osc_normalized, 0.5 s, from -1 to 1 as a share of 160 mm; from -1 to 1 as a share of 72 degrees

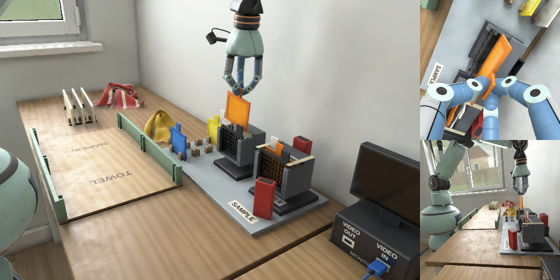R 559 -220 241, 2 7 -100, 98 -20 1, 0, tips 0 -9 146, 5 5 144, -6 5 144. Base. Camera -48 -741 462, 63 65 -41, 72 -69 2

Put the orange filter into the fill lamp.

[-0.002, -0.011, -0.081, -0.006, 0.003, 0.007, 0.67, 0.000, 0.000, 0.000, 0.006, 0.000, 0.006, -0.007, -0.004, 0.003, 0.000, 0.000, 0.000]
